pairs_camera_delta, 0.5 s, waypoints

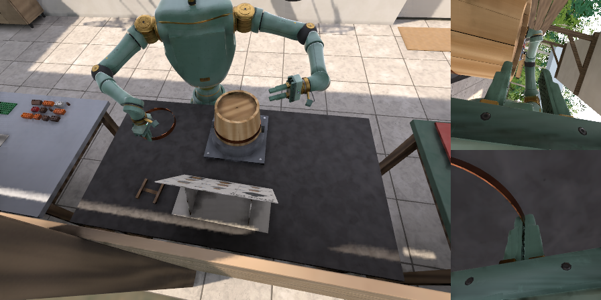R -382 -59 1094, 6 62 79, -19 78 -60, 1. L 200 -238 929, -97 25 5, -17 -50 -85, 36. Base. Camera 943, -6 -52 -85

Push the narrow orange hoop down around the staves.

R: position x=+95 y=-80 z=-130 rotation rx=+3.9 ry=+14.2 rz=+18.5 grip=-1 | L: position x=-8 y=+2 z=+0 | base forward=+0 left=+0 turn_left=+0.0
